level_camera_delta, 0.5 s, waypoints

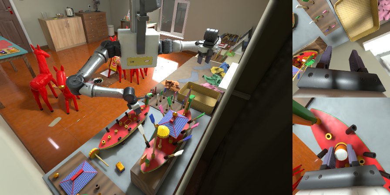R -32 699 736, 31 94 14, 40 0 -92, 33. L 416 382 921, 0 100 0, 97 0 24, 50. Base. Camera 1552, 3 62 79, 100 -4 0

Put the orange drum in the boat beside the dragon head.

R500506501498500502468 L500500500
